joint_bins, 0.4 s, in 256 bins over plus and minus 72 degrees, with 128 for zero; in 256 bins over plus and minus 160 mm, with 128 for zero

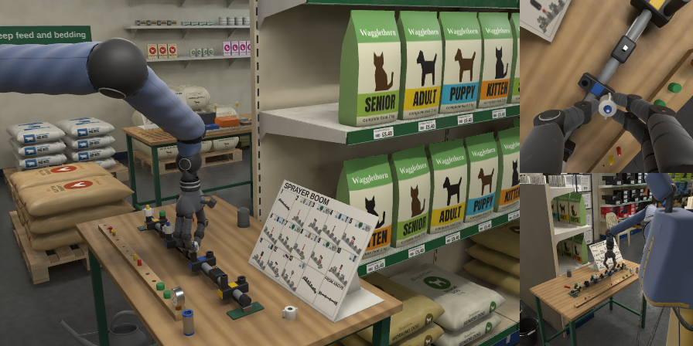R joints 74 105 -103 110 -62 -5 -74, 338 -782 962, 0 1 -100, -97 23 0, 19, tips 0 -22 176, 15 19 177, -15 19 178. Torso joints 899. Base. Camera -946 -1317 1584, 93 23 -28, 24 -97 -1

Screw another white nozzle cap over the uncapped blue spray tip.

127 127 127 127 130 128 128 6 128 128 128 128 128 128 128 128 128 128 128 128 128
